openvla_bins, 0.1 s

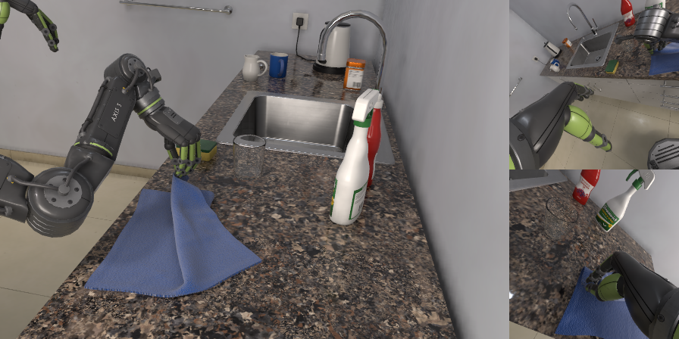R -153 -4 942, -5 89 45, 99 12 -12, 0, tips 16 37 125, 22 50 126, 8 52 126, -13 47 121, -27 49 109. L -487 -258 934, -6 89 45, -81 21 -54, 96, tips 15 12 123, 21 -106 124, 4 -106 125, -13 -107 122, -28 -104 102. Camera 504, 6 -89 -45

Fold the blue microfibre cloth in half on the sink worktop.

123 134 132 128 128 128 0 128 128 128 128 128 128 128 128 128 128 128 128 128 128 128 128 128 128 128 128 128 255 128 128 128 128 128 128 128 128 128 128 128 128 128 128 128
